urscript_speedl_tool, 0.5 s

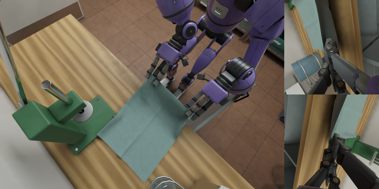R 87 597 311, -48 67 -56, -44 -74 -51, 0. L 247 598 149, -54 68 -50, 50 74 46, 0. Camera 1605, 6 93 36, 100 -7 0

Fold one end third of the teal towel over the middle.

speedl(in_tool([-0.003, 0.015, -0.016, 0.02, 0.00, 0.00]), a=5) # right
rq_move(254) # right
speedl(in_tool([0.005, -0.015, -0.017, -0.03, 0.00, 0.00]), a=5) # left
rq_move(255) # left
